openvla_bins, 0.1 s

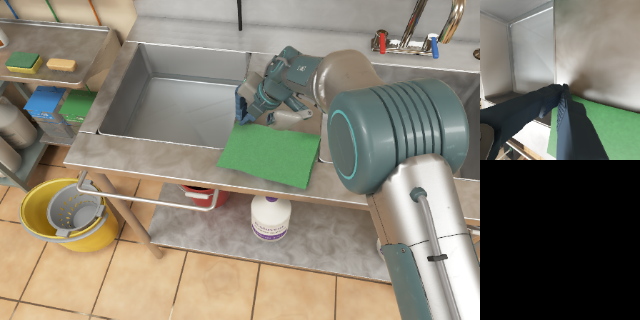R 8 -109 922, -40 27 88, 77 61 16, 0. Camera 1623, -4 -53 -85

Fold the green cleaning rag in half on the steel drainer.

128 124 130 128 128 128 1
